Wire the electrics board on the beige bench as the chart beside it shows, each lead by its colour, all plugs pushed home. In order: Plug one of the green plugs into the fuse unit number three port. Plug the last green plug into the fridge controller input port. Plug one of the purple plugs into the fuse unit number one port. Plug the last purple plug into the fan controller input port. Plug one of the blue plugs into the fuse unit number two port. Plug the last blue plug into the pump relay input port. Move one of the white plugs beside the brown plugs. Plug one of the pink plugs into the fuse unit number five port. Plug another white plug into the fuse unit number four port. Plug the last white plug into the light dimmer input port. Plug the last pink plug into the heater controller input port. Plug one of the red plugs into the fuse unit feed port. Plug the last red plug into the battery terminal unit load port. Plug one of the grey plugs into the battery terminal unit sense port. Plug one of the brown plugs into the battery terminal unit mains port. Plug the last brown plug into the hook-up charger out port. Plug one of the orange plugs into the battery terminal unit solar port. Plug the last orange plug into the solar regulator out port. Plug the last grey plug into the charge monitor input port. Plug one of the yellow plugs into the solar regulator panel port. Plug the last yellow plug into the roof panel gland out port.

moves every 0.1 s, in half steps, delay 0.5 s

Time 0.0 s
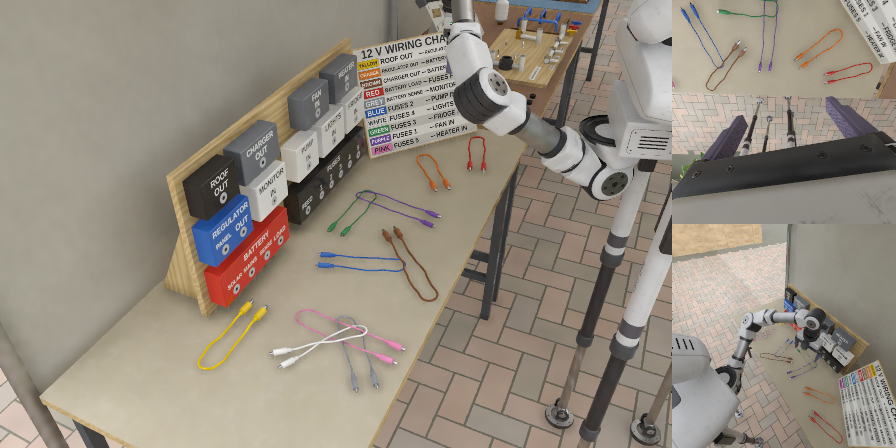C538 R562661607500600500521500598110e565645527

hold
B501502498
B503508493
B506515487
B510522480
B513528474
B515533470
B516537467
B518539465
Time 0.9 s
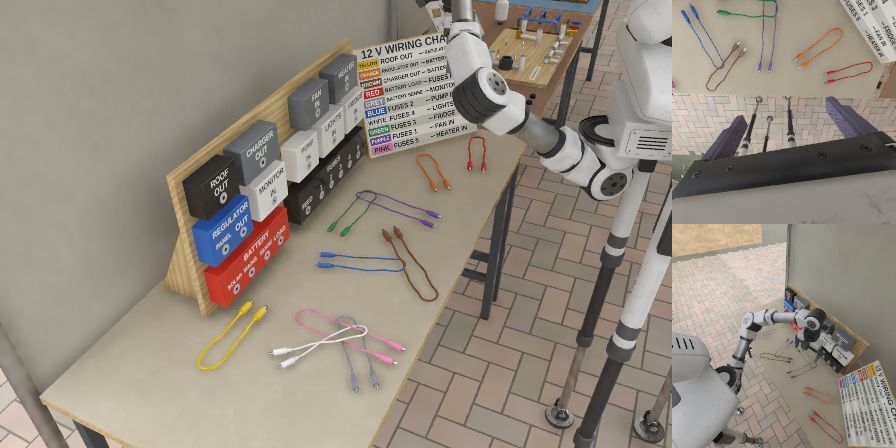C538 R562661607500600500522500598110e564645527

B518539464
B517537466
B516535468
B514531472
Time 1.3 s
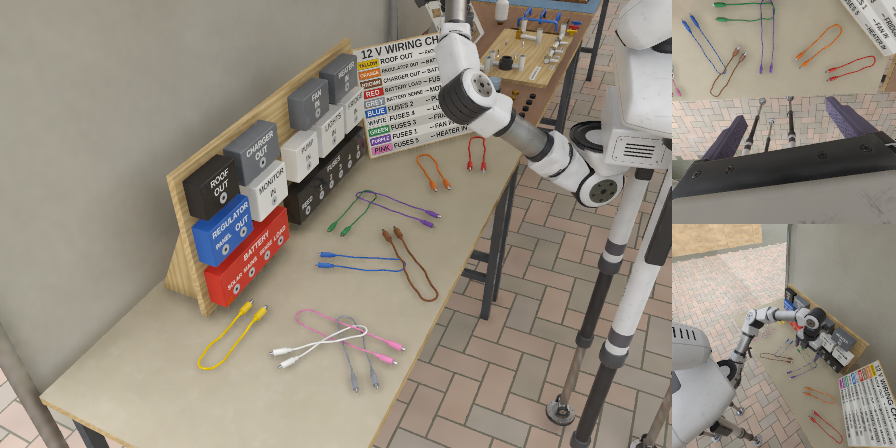C538 R561661606500600500530500596110e557645527

B511526476
B508519482
B505512489
hold
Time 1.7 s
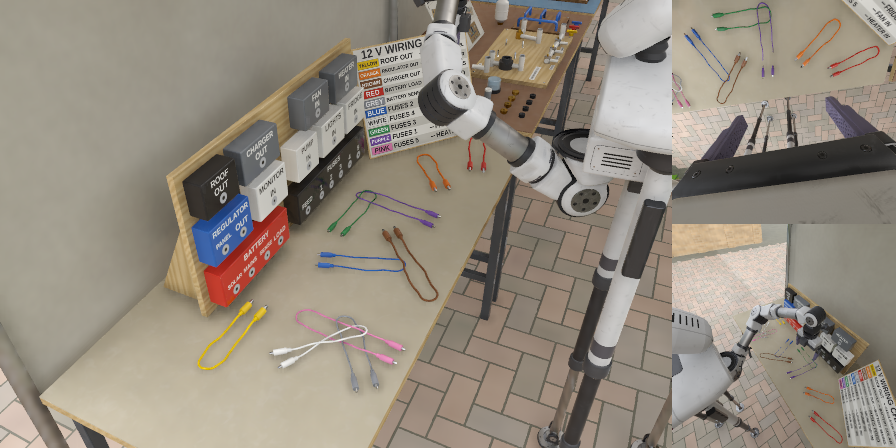C538 R559661606500600500539500592110e547645527

hold
hold
hold
hold
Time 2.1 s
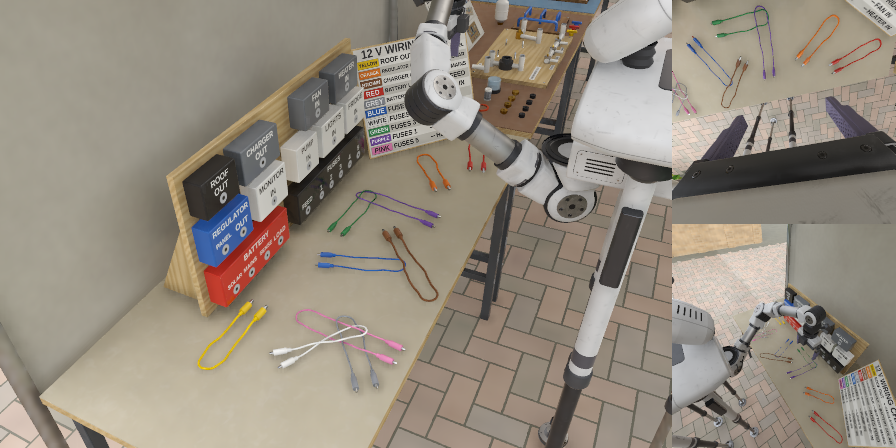C538 R558661605500600500545500589110e540645528

R488510491502498506460
R478520484507494512460
R465532474510492520460
R455542466512490526500
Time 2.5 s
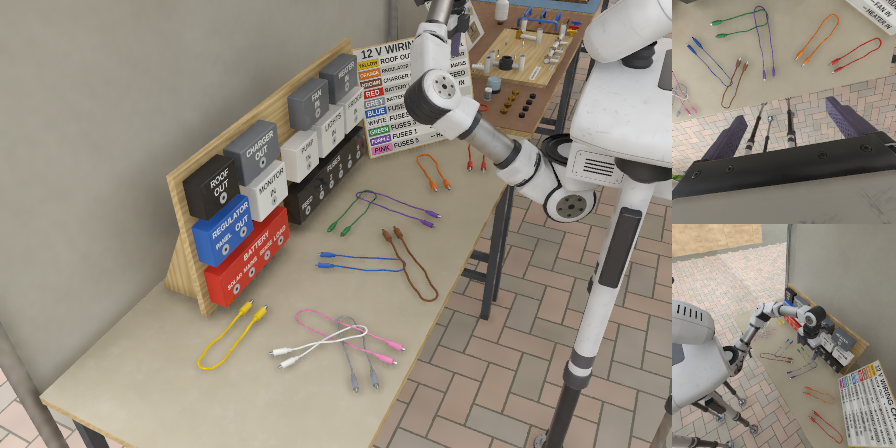C538 R559661605500600500546500589110e540645528

R451544464512488529500
R452540466512488529460
R454542465512488529460
R452544463510488530462
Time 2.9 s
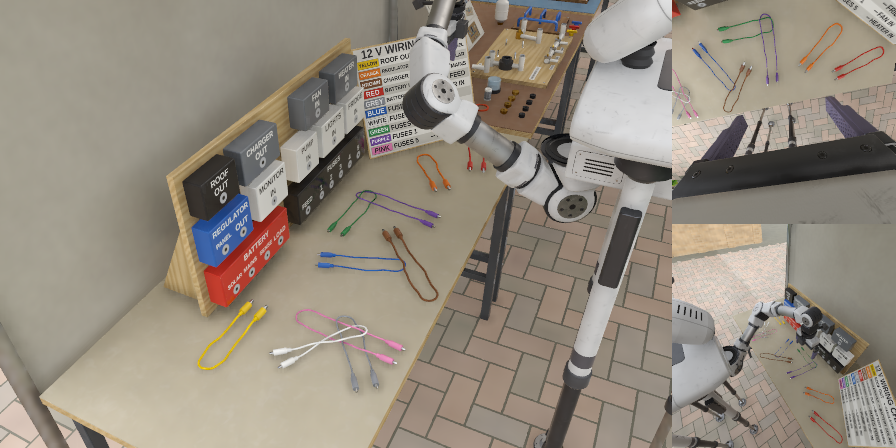C538 R555664603494600503543500590110e539645524

R454544465508488531500
R454544465508488531500
R452544466508488531500
R451544464507488530500
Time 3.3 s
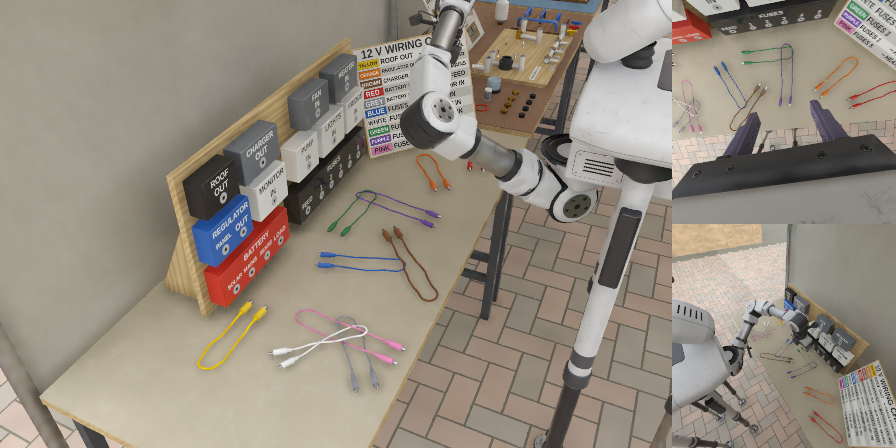C538 R545673596472595511535500594070e536648510

R448544464507488530500e502520459
R449542466507488530500e489540468
R461532472504490525500
R474522482503492518500e498518487
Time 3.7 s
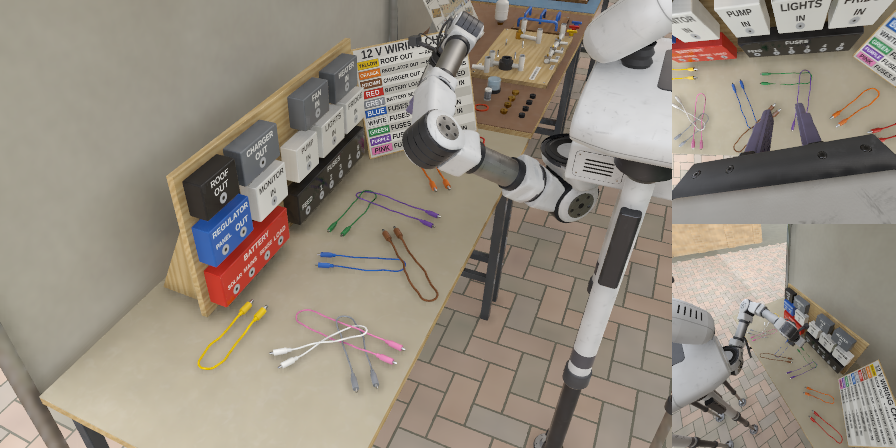C538 R534683588450585514527500596032e537651497

R487512490502496509500
hold
hold
hold
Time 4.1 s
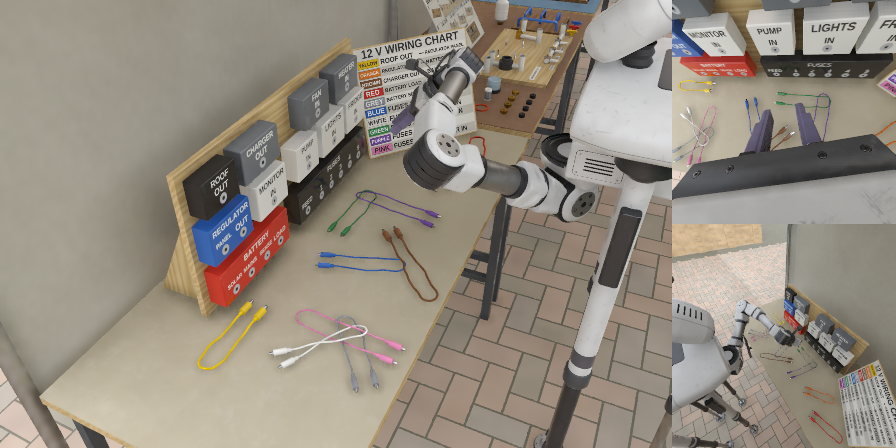C538 R523693580430570512517500598032e536658487

hold
R494508499500494500496
R489520498500486497500
R483532498501476494500
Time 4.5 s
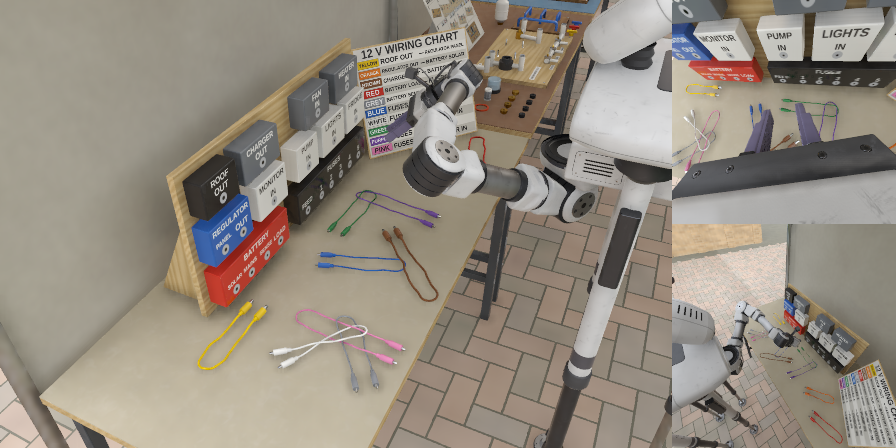C538 R521694579427567512516500599032e536659486

R476540495501470492500
R476542495503468490500
R478542494503466490500
R479542496503466490500
R479544498504468492500
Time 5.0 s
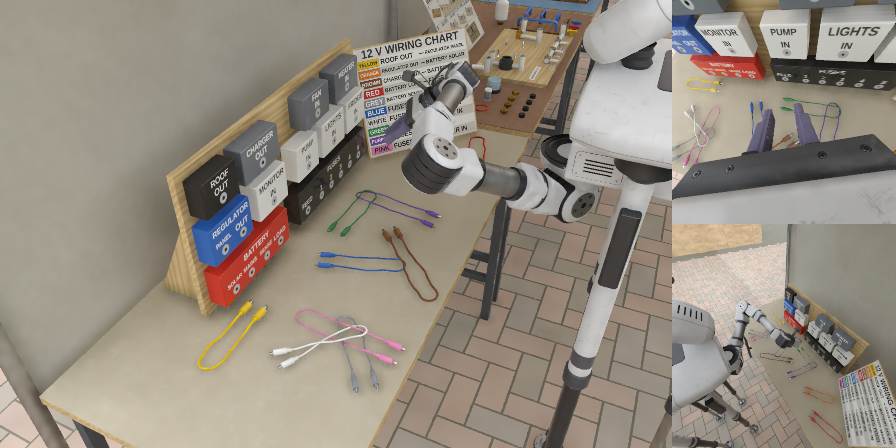C538 R519697579427568507509499600028e536659488

R478544497504468492500
R476542495504468492500e482528523
R476542495504468492500
R478544497507468492500e491512522
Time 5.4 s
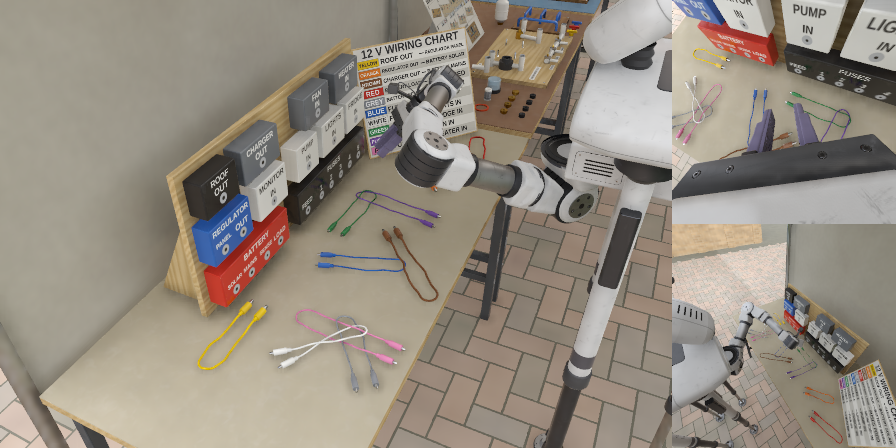C538 R514706578433573490484498599028e533660494

R478542497507468492500e497496520
R479540498508468494500
R476544498508468494500
R472550499506468495500
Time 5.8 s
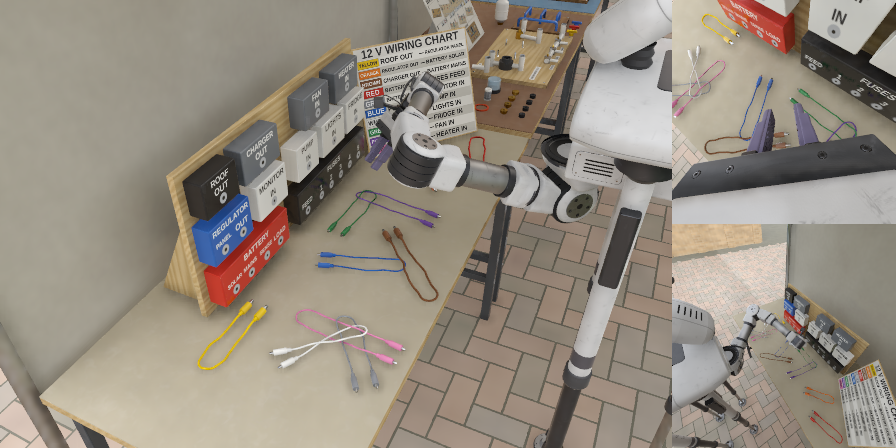C538 R509716577441578477460497592028e530664501

R465558504505470496500e492518526
R459566508505474496500e495512534
R454570512505476496500
R451572512503476498500
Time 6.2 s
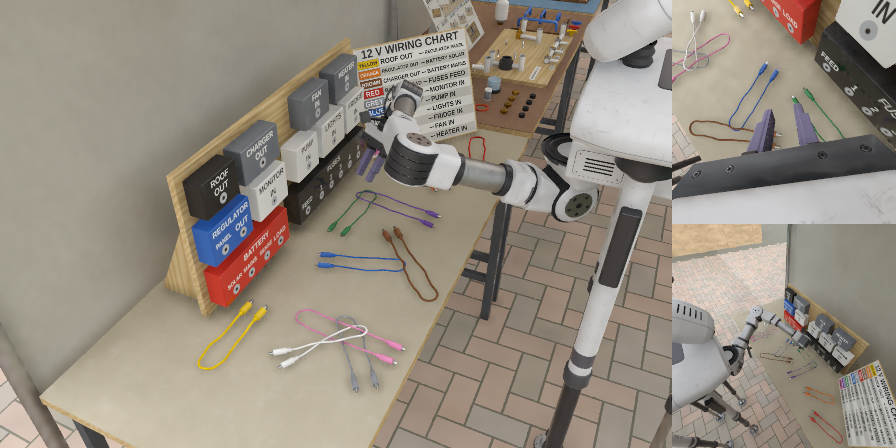C538 R505725576452582468439495579028e528666505

R450574510504476499500
R453570510504478499500
R463556510504484499500
R474542509503488500500
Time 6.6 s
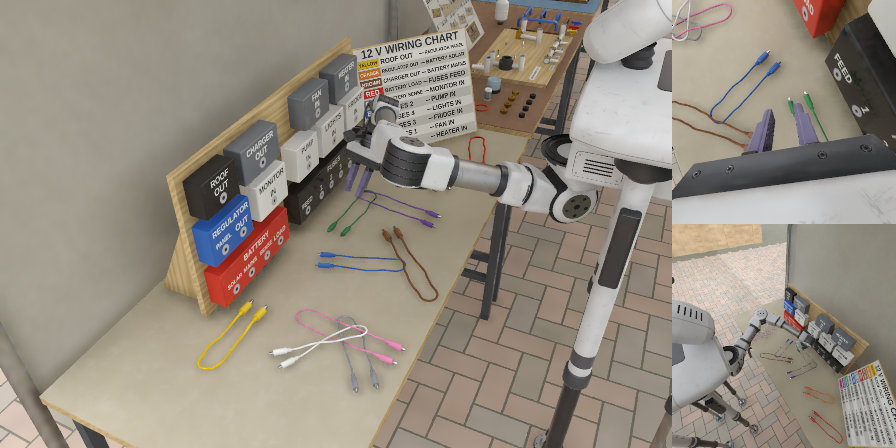C538 R496738577463585462423495564028e526671510

R488522507
hold
R500500500
R500500500
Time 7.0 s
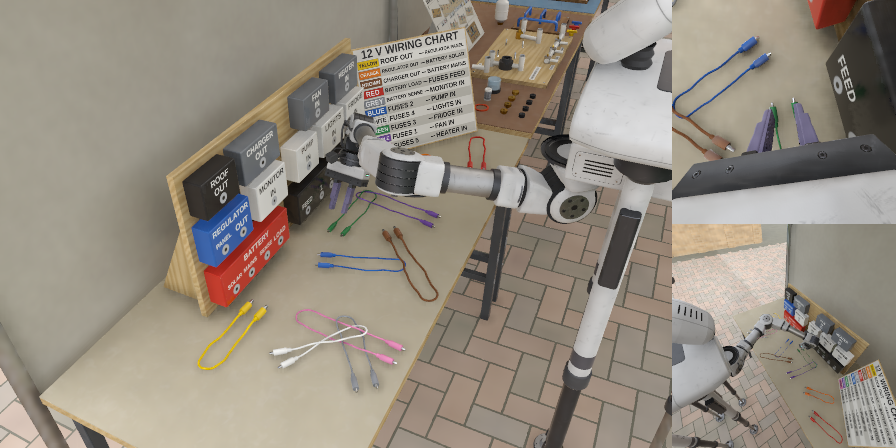C538 R486754580472586458413495549028e523682518

hold
R498506501
R497512502
R494520502500502500500
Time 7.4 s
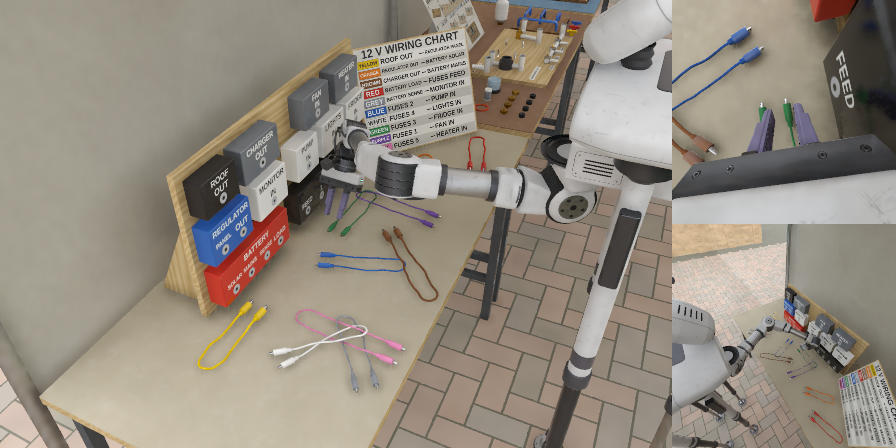C538 R484758581473586457411495545028e523686521

R494524502502504499500
R494526499
R496526498500502500500
R497522500
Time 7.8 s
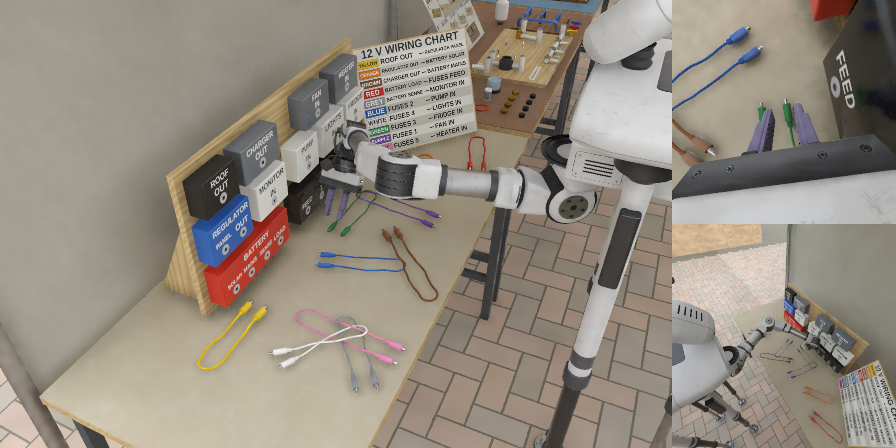C538 R484758581473586458411495546028e523686521

R498516501
R500508500
hold
hold
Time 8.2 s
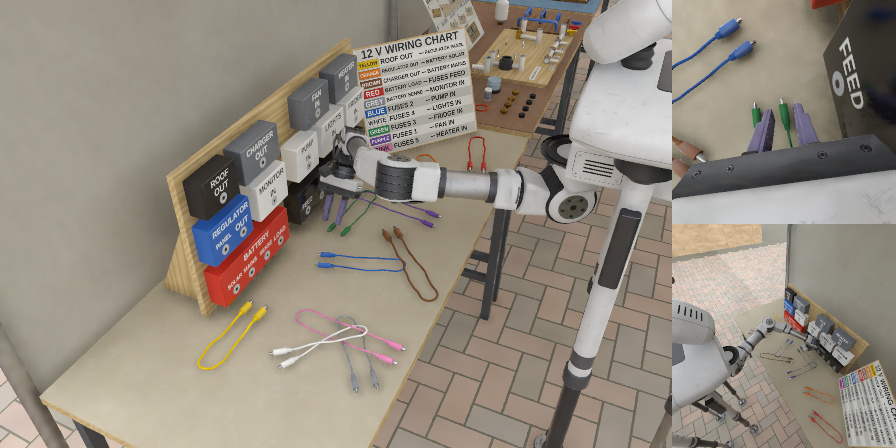C538 R482764581473587459412495547028e522689522

hold
hold
hold
R498502501
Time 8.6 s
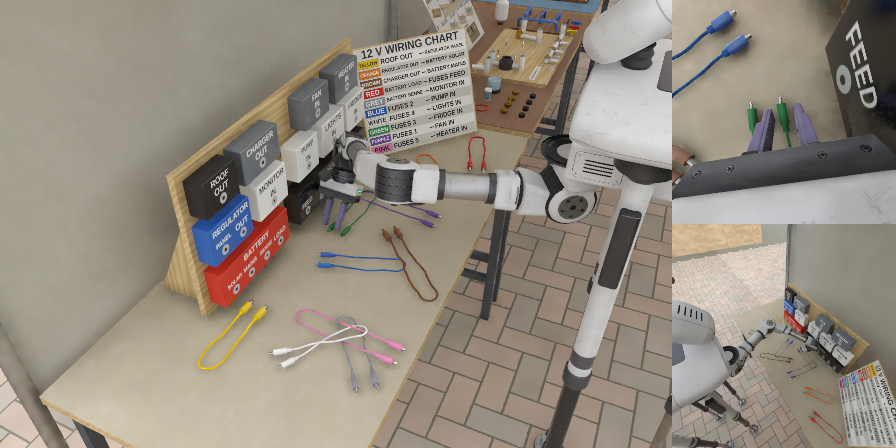C538 R482767581472587459412495548028e522691522

hold
R499502498
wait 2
R500502500
hold
R500502500
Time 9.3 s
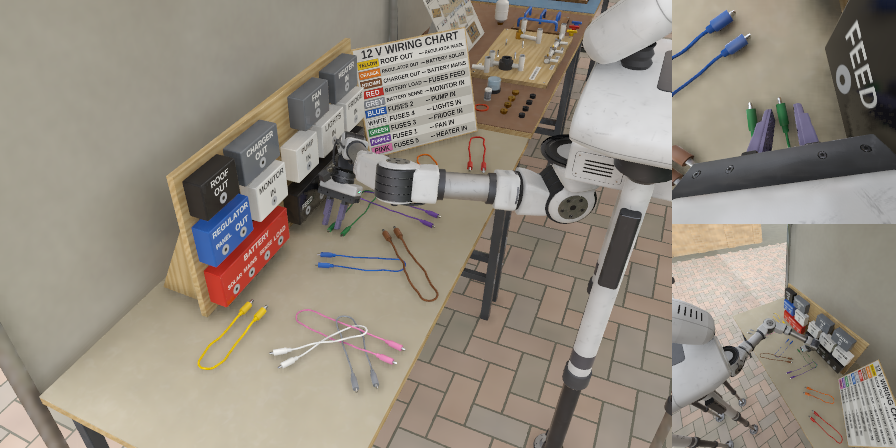C538 R482767581472587459412495548028e522691522

hold
R500502500
hold
R500502500
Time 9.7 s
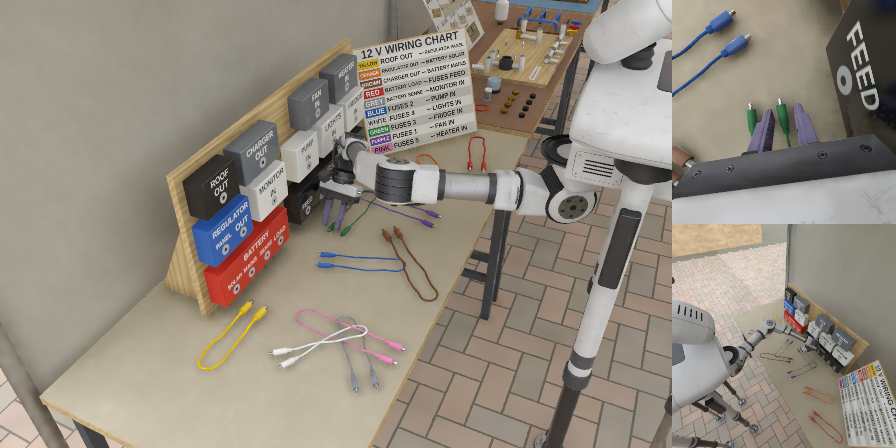C538 R482767581472587459412495548028e522691522

R498502501
R498504501
R500500500
hold
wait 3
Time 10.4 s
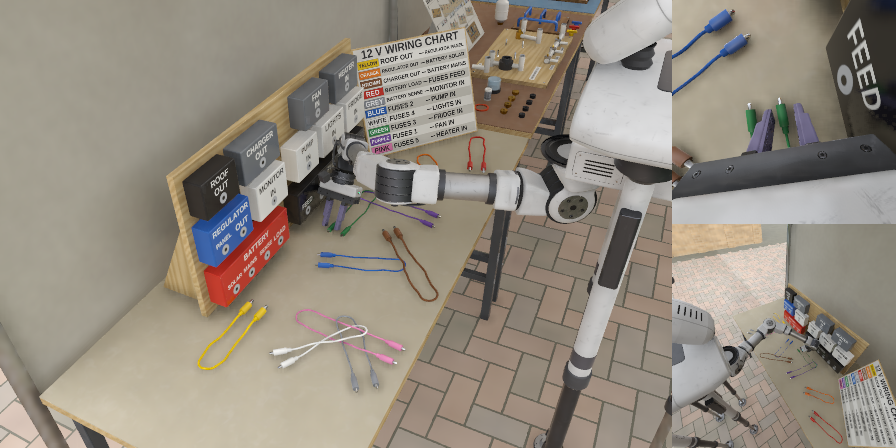C538 R482767581472587458412495548028e522691522

hold
R500500500500500500472
R501500502
hold
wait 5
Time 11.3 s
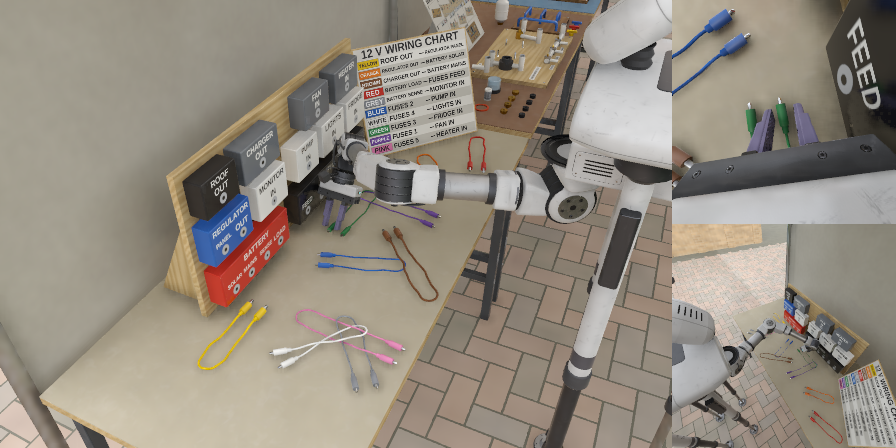C538 R482767581472587459412495548021e522691522

R502486499500502500500
R504470499500504500500
R508452504500508500500
R512446509499512498500
R516458515499520498500
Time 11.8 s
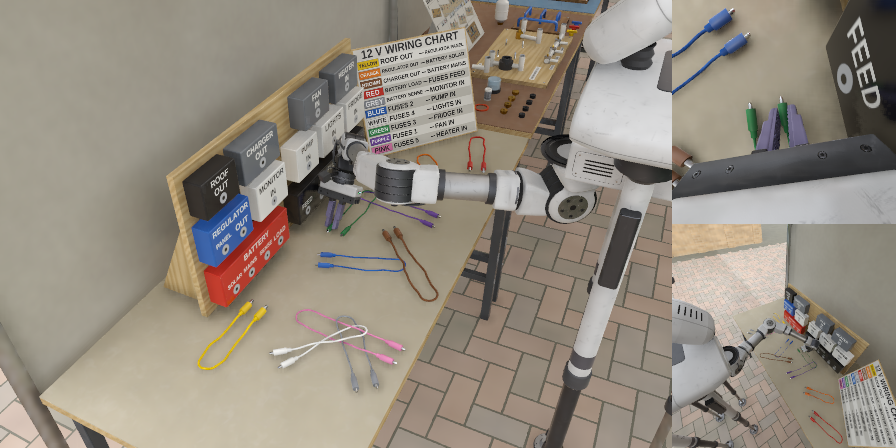C538 R482767581472587459412495548012e522691522

R521478522499528498500
R521488524499530498500
R522490526499530498500
R522490526499530498500
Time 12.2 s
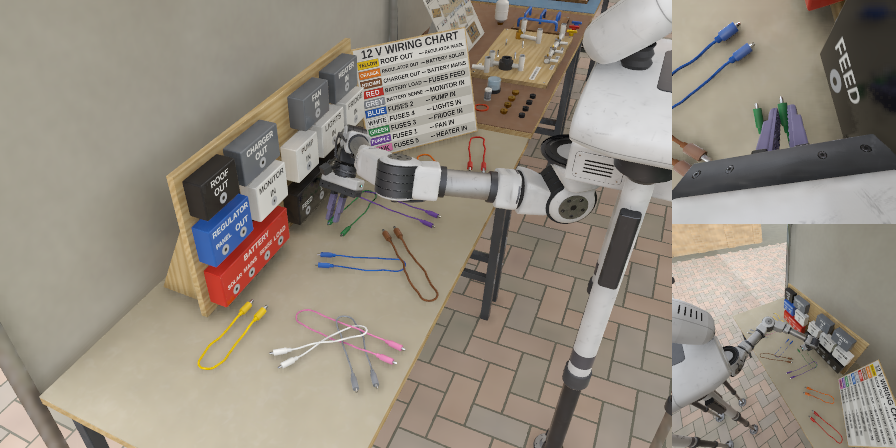C538 R483760582470587460415495552012e523687521

R522492526498532497500
R522492529498532497500
R523492530499530498500
R522490529499530498500
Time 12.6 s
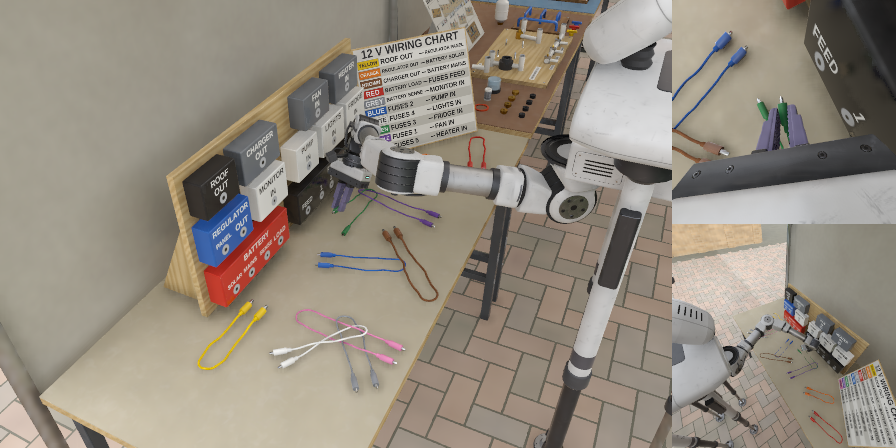C538 R488755586464587466426496568012e523682520

R523490528499530498500
R520490527499530498500
R520494527499532498500
R516498528500532500500
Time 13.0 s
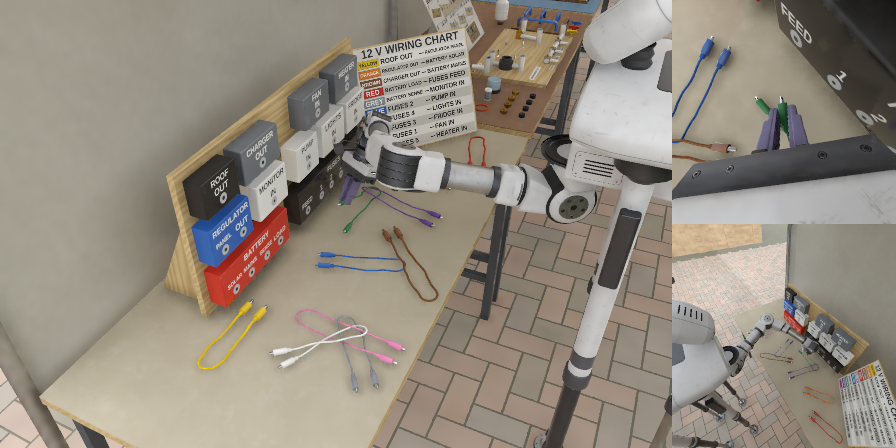C538 R492753592458587474444498583012e524680520

R512502529500530500500
R510504530500530500500
R508506531500532500500
R508506531500532500500
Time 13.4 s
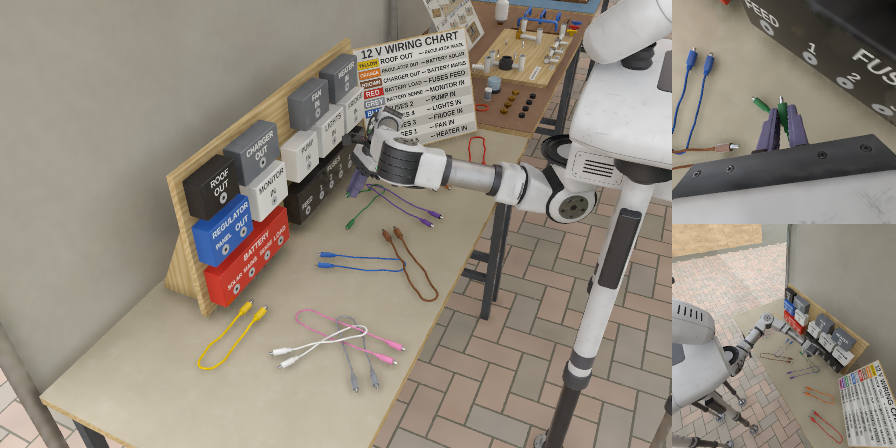C538 R497751598454587483465500594012e524677521

R508506531500532500500
R508504531500530500500
R510504530500530500500e497510500
R510504533500532500500
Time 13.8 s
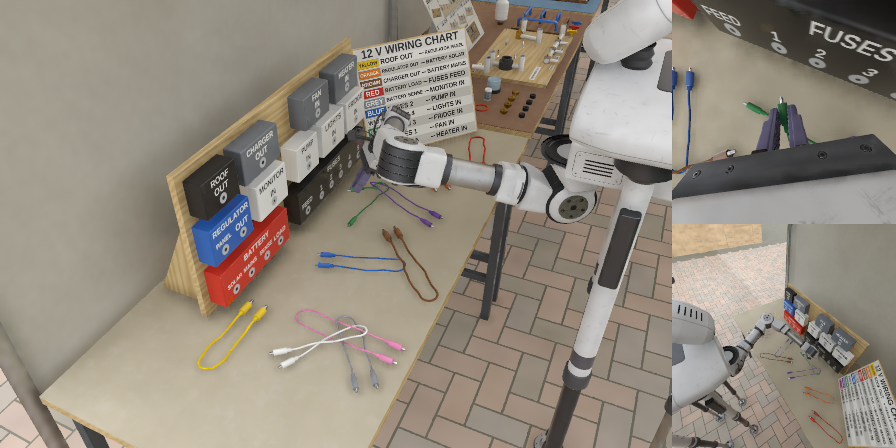C538 R500751604451587494487500599012e524677521

R507504532502532499500
R508504531502530499500
R506506531500530500500
R488506534500526500500
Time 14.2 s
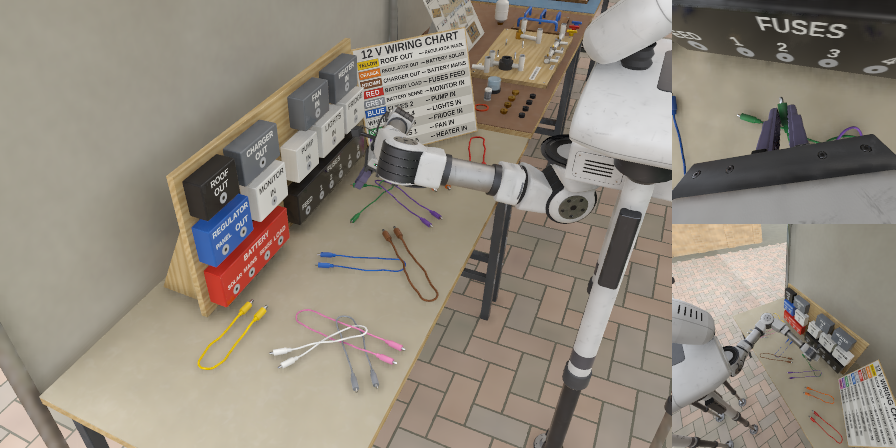C538 R502752611451587505511501599012e524677521

R468506534500518500500
R463506528500510500500
R470504520501506502500
R483500510
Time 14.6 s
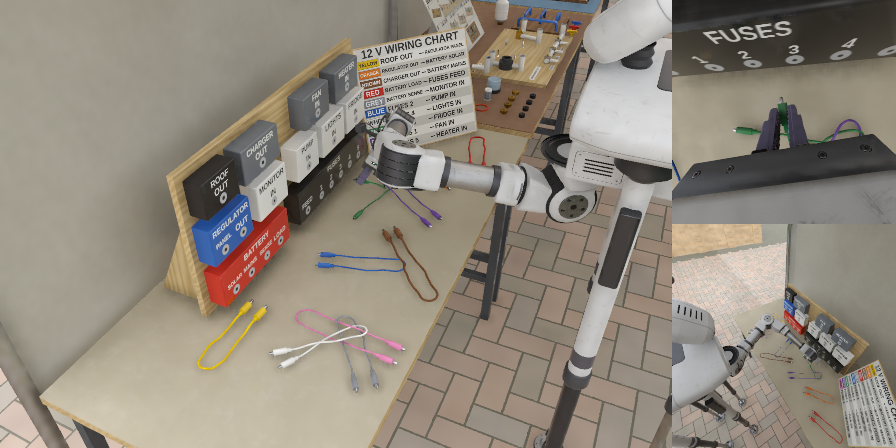C538 R504753618454587516534500594012e524679521

hold
R500500500
hold
hold
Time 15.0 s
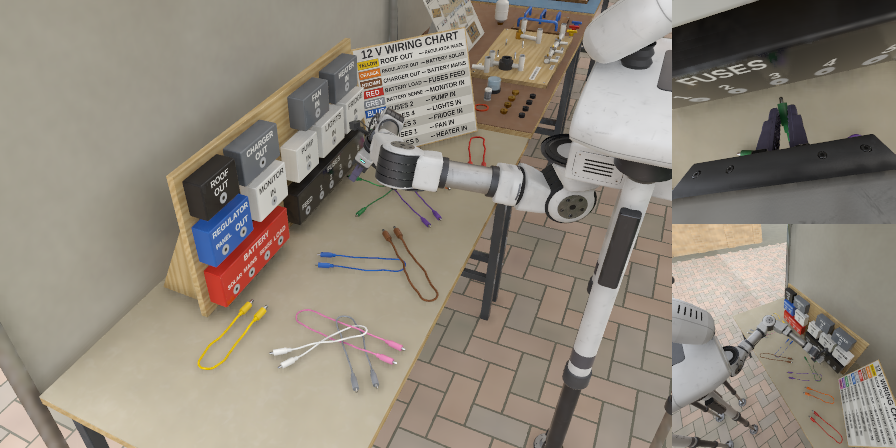C538 R498755625456587521545501589012e524682524

R498498501
R497498502
R497498502
R496498501
R496496501
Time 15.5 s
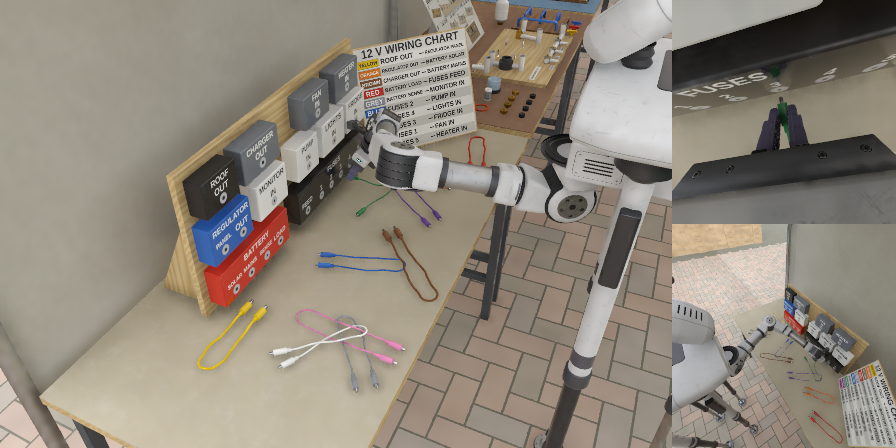C538 R496755625456587522545500589012e524682525

R494496502
hold
hold
hold
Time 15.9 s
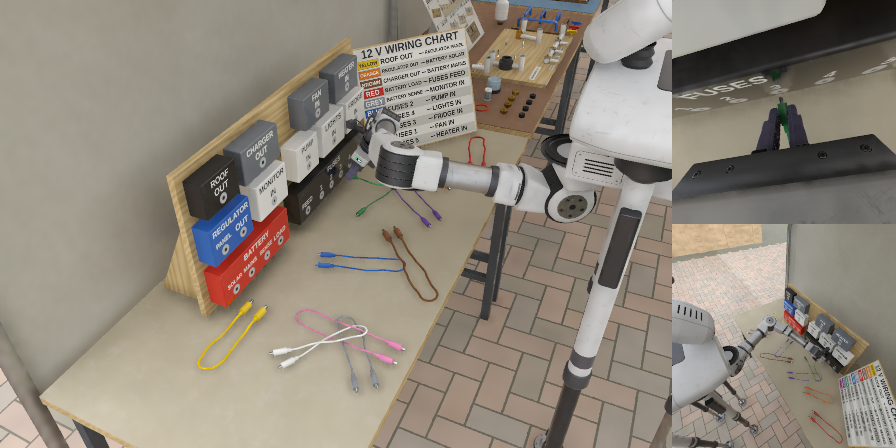C538 R496754626456587522545500589012e524682525

hold
R500502500
hold
R498502501
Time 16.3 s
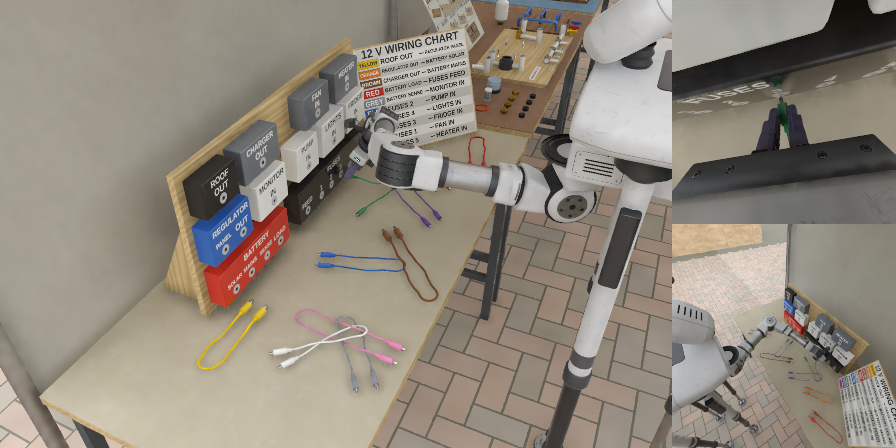C538 R495754626456587522545500589012e524682525

hold
hold
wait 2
R498500501
R497502502
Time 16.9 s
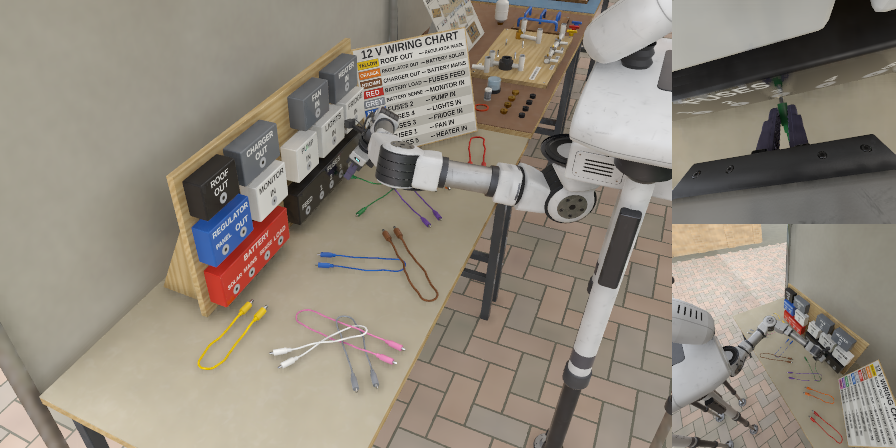C538 R495754626456587522545500589012e524682525

hold
R497500500
hold
R496500501
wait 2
R496498501
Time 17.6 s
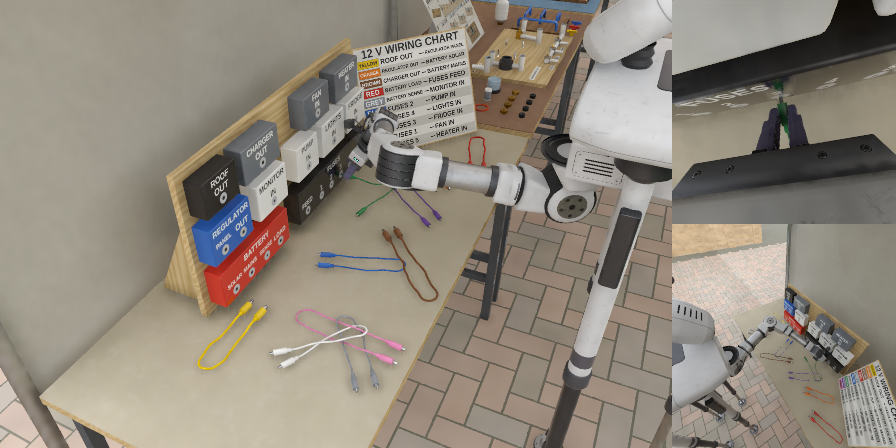C538 R494755627456587522545500589012e524683526

hold
R500500500500500500500
hold
hold
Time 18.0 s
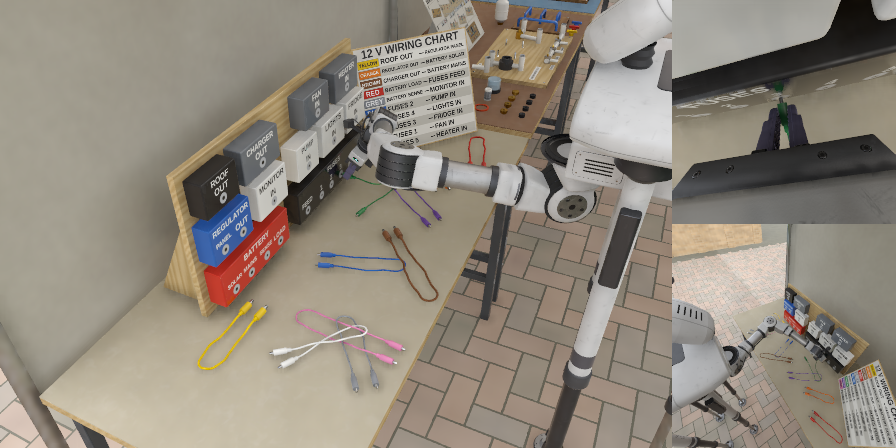C538 R494755627456587522546500589012e524683526

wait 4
R497498500
R494496502
R490496503
R490496503
hold
R492498503
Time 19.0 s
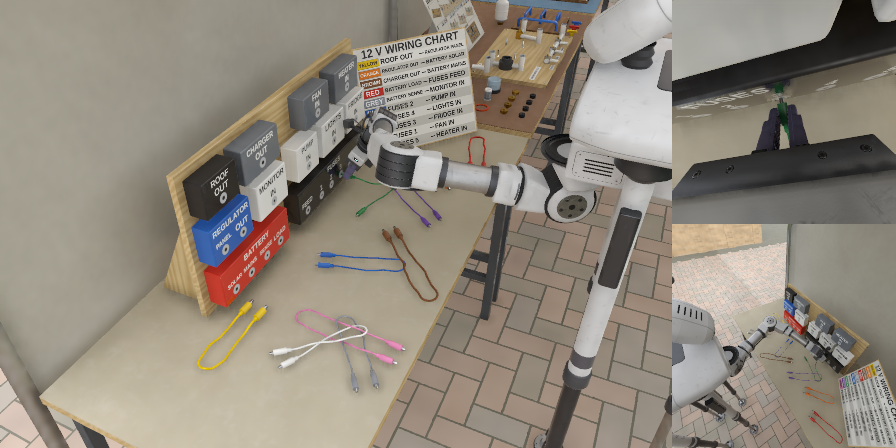C538 R494755627456587522546500589012e524683526

hold
hold
hold
R490498503
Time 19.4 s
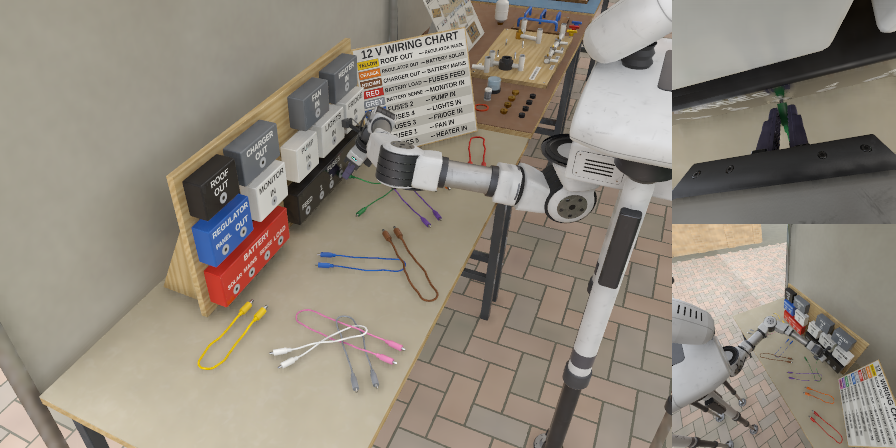C538 R493754627457588522546500589012e524683526

hold
R492498503
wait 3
R490498503
R488498504
R486498505
hold
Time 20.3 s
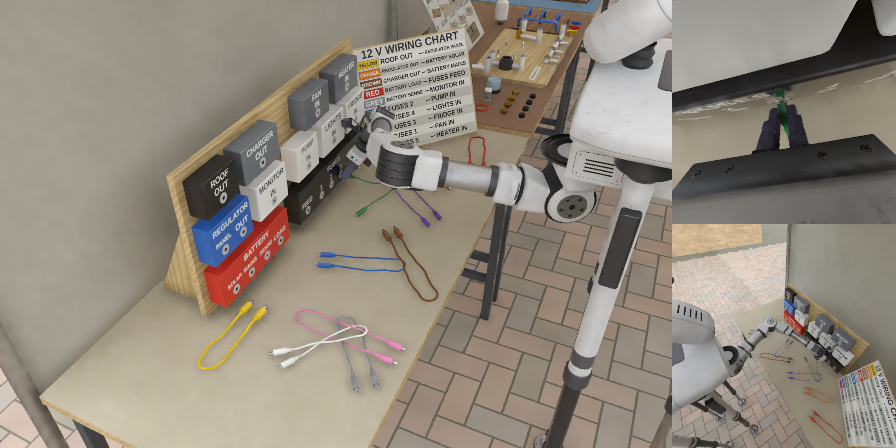C538 R493754627457588522546500589012e524683527

R490498503
R488498504
hold
R486498505
hold
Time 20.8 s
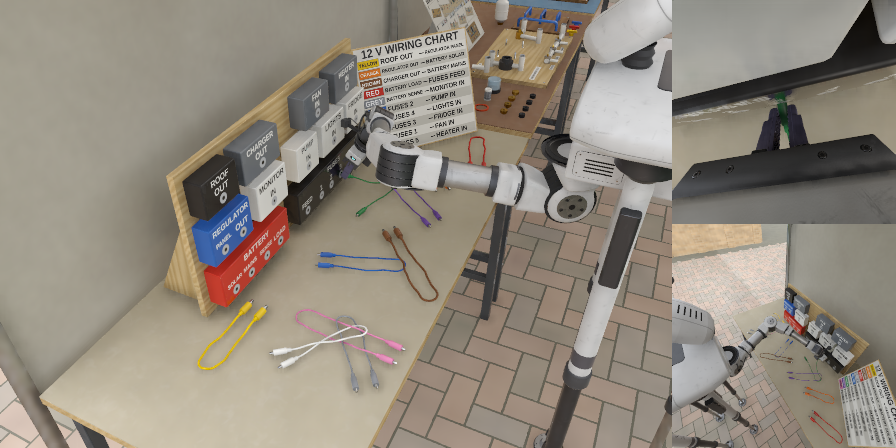C538 R492754628457588522546500589012e524683527

hold
R485498506
hold
hold
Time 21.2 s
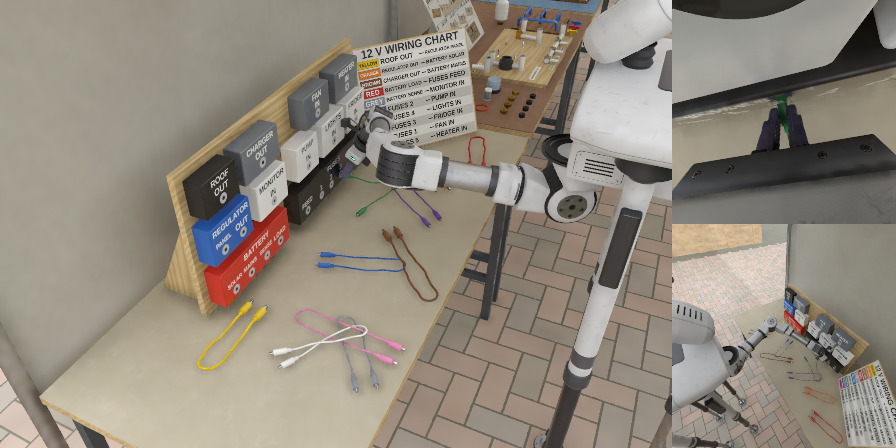C538 R492754628457588522546500589012e524683527

hold
hold
hold
R488498504
R494498502
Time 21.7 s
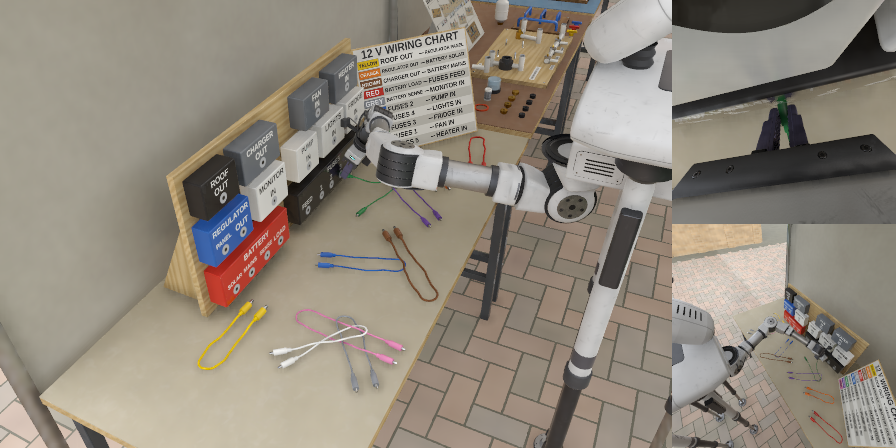C538 R492754628458588521546501589012e524683528

R499498498
R503498498
R506498495
R508498494
R506498495
R503498498
hold
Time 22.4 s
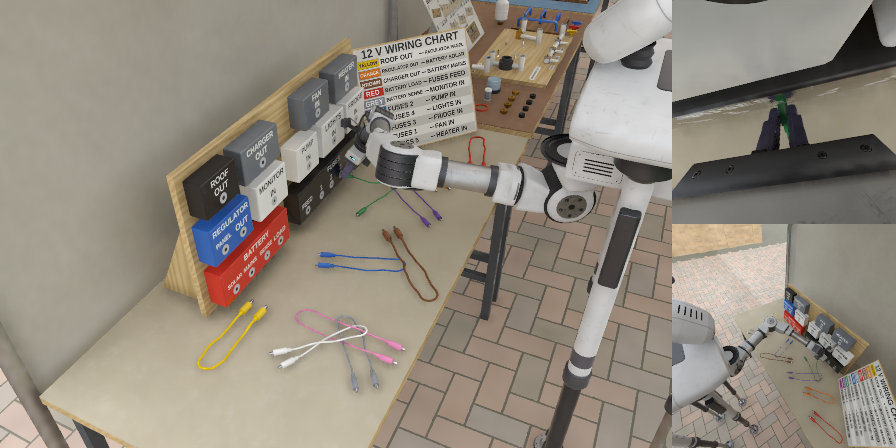C538 R492754628457587522546500589012e524683527

hold
hold
R502498499
hold
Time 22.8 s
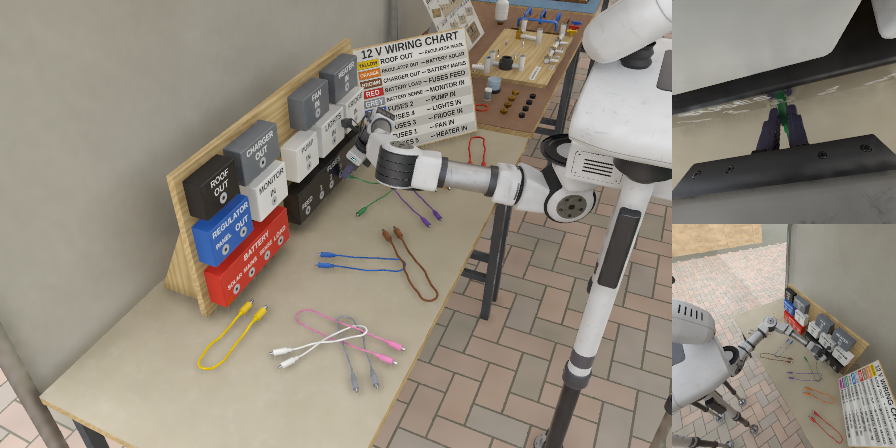C538 R492754628456587523546500589012e524683526

hold
hold
hold
R503498498500498500516
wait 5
R506492498
